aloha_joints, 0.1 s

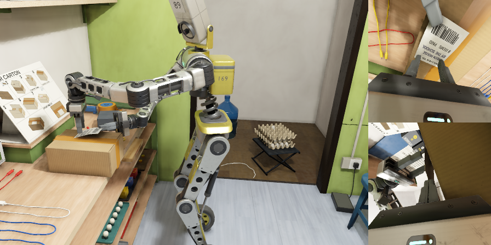R joints 43 -3 -85 77 123 43 24, 483 221 140, 79 61 7, -9 23 -97, 0. L joints 80 31 -74 63 77 -96 -148, 570 233 147, 0 0 -100, -3 100 0, 44. Torso joints 440. Base. Camera 239 1469 675, -8 -92 -38, -100 9 1
[1.395, 0.541, -1.293, 1.098, 1.348, -1.670, -2.587, 0.40, 0.757, -0.056, -1.486, 1.341, 2.140, 0.745, 0.420, 0.00, 0.440, 0.000, 0.000, 0.000]

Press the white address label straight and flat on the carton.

[1.375, 0.536, -1.297, 1.089, 1.336, -1.645, -2.590, 0.40, 0.757, -0.056, -1.487, 1.341, 2.140, 0.745, 0.421, 0.01, 0.440, 0.000, 0.000, 0.000]
